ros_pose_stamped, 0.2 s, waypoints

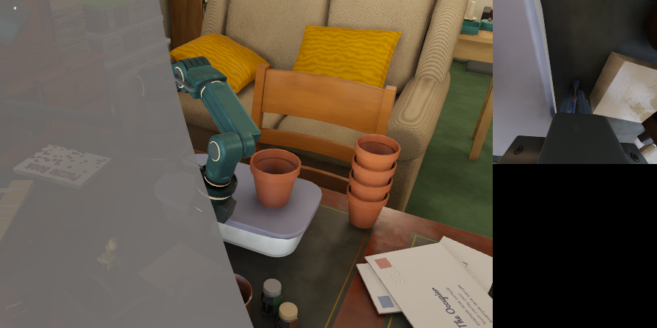R 261 -237 790, -26 0 -97, -1 -100 0, 10. Camera 617 -753 1362, -38 76 -53, 89 46 2
pose: {position: {x: 0.2611, y: -0.2374, z: 0.7905}, orientation: {x: -0.991, y: 0.003, z: 0.132, w: 0.000}}
gripper: {position: 0.0097}

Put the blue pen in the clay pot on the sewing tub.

pose: {position: {x: 0.2662, y: -0.2378, z: 0.8225}, orientation: {x: -0.993, y: -0.002, z: 0.122, w: 0.000}}
gripper: {position: 0.0004}
